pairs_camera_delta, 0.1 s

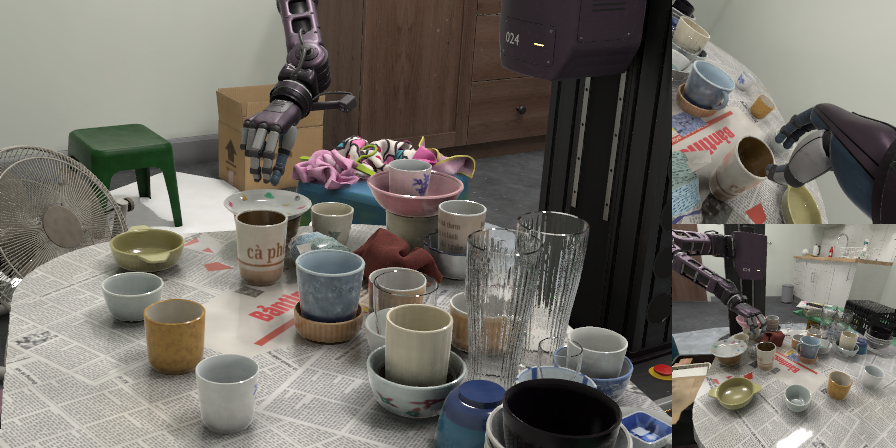R -96 -69 1433, -18 98 -1, -36 -7 -93, 28, tips 13 19 104, 20 59 105, 5 60 105, -8 34 55, -18 33 50. Camera 569, 3 -94 -34

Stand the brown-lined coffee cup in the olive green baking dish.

position x=+0 y=+3 z=+2 grip=+2 thumb thumb_x=+0 thumb_y=-1 thumb_z=+0 index index_x=+0 index_y=+3 index_z=+0 middle middle_x=+0 middle_y=+0 middle_z=+0 ring ring_x=+0 ring_y=+0 ring_z=+1 little little_x=+0 little_y=-1 little_z=+0
